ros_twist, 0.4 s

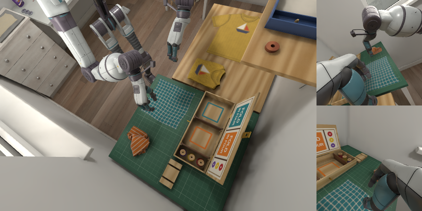R 669 -192 934, 26 19 -95, 59 -81 -1, 18, tips 21 31 153, 23 85 155, 9 54 92. L 562 78 1004, 4 -7 -100, -50 86 -8, 56, tips 21 -20 153, 30 -96 155, 6 -96 154. Base. Camera 979 -257 1666, -36 10 -93, 64 75 -17

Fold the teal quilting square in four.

right_twist: {linear: {x: 0.000, y: 0.000, z: 0.000}, angular: {x: 0.00, y: 0.00, z: 0.00}}
right_gripper: {position: 0.018}
right_thumb: {thumb_x: 0.000, thumb_y: 0.000, thumb_z: 0.000}
right_index: {index_x: 0.000, index_y: 0.000, index_z: 0.000}
right_middle: {middle_x: 0.000, middle_y: 0.000, middle_z: 0.000}
left_twist: {linear: {x: 0.000, y: 0.000, z: 0.000}, angular: {x: 0.00, y: 0.00, z: 0.00}}
left_gripper: {position: 0.056}
left_thumb: {thumb_x: 0.000, thumb_y: 0.000, thumb_z: 0.000}
left_index: {index_x: 0.000, index_y: 0.000, index_z: 0.000}
left_middle: {middle_x: 0.000, middle_y: 0.000, middle_z: 0.000}
cmd_vel: {linear: {x: -0.013, y: -0.004}, angular: {z: -0.060}}
